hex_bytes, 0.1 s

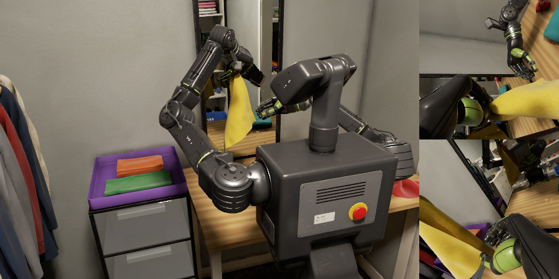R 182 422 1225, -89 34 -31, -33 0 94, 19, tips 15 31 124, 21 64 125, 4 65 125, -12 66 121, -27 68 109. L 89 258 1202, -23 76 61, -91 5 -41, 0, tips 9 -53 119, 20 -48 124, 3 -59 128, -12 -47 122, -28 -49 110. Base. Camera 1580, -2 40 92, 100 6 0

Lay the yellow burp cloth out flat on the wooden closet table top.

800800800800800800C5C7F97BB80F80081F80A80081180A800800800800800800800800800800800800FFF800800800800800800800800800800800800800800800800800800
